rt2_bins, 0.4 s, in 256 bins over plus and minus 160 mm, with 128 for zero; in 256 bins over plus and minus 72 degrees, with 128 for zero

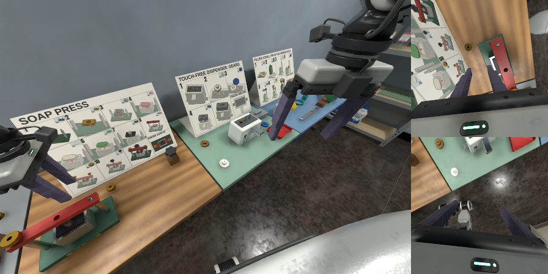R 321 -330 1047, 0 0 -100, -28 -96 0, 128. L 442 301 901, 0 0 -100, -100 -10 0, 46. Base. Camera 148 -25 1287, 68 -22 -70, -30 -95 0

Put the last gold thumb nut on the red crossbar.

0 128 128 128 128 128 128 0 144 103 110 128 129 192 163 128 128 128
